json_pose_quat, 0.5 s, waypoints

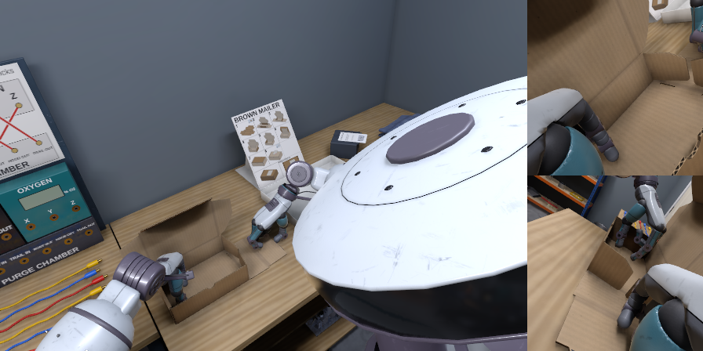R 672 -180 7, 1 16 -99, 10 98 16, 24, tips 24 26 134, 25 87 135, 8 54 93. L 670 110 23, -2 -8 -100, -90 43 -1, 21, tips 21 -29 153, 22 -85 156, 9 -54 93. Base. Camera 16 202 808, 70 -42 -57, -56 -82 -9
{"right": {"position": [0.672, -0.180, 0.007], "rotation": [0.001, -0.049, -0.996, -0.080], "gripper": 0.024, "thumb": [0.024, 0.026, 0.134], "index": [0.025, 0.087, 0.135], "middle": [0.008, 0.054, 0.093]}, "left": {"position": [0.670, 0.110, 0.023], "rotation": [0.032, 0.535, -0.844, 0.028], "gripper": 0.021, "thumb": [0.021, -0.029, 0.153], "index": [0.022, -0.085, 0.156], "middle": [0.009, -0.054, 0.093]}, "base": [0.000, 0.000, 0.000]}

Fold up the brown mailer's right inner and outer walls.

{"right": {"position": [0.675, -0.168, 0.023], "rotation": [0.003, -0.048, -0.995, -0.083], "gripper": 0.009, "thumb": [0.024, 0.038, 0.129], "index": [0.025, 0.088, 0.135]}, "left": {"position": [0.668, 0.111, -0.003], "rotation": [0.035, 0.536, -0.843, 0.024], "gripper": 0.006, "thumb": [0.026, -0.034, 0.154], "index": [0.022, -0.085, 0.154]}, "base": [0.000, 0.000, 0.001]}
